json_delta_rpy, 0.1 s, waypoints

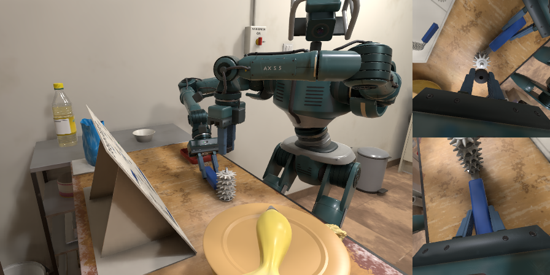R 440 -111 17, 26 59 -77, 92 -40 0, 34. L 495 10 159, 0 0 -100, -99 -17 0, 28. Base. Camera 992 469 414, -64 -70 -32, -74 68 0

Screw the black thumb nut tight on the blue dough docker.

{"right": {"position": {"x": 0.1, "y": 0.3, "z": 0.0}, "rotation": {"roll": -0.3, "pitch": 0.4, "yaw": 0.2}, "grip": 0.00}, "left": {"position": {"x": -2.8, "y": 0.4, "z": -19.7}, "grip": 0.00}, "base": {"forward": 0.3, "left": 0.5, "turn_left": 0.0}}
